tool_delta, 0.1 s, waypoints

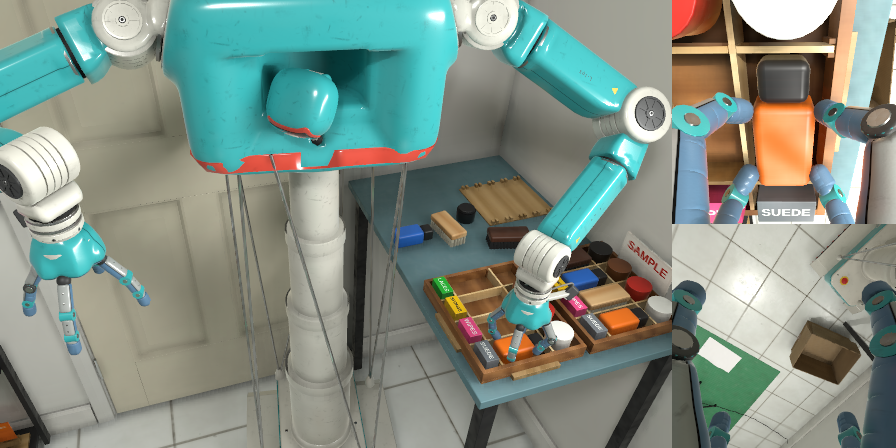R -331 537 527, 0 100 0, 99 0 13, 126, tips 0 -73 123, 72 0 123, 0 72 123, -72 0 123. L 340 821 705, 0 100 0, 88 0 -47, 59, tips 0 36 123, 37 0 123, 0 -36 123, -36 0 123. Base. Camera 864, 0 61 79, 100 0 0

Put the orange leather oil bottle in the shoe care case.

R500500499500500501500t500500500i500500500r500500500 L500500498501500500506t500503500i503500500m500497500r497500500 B500500500
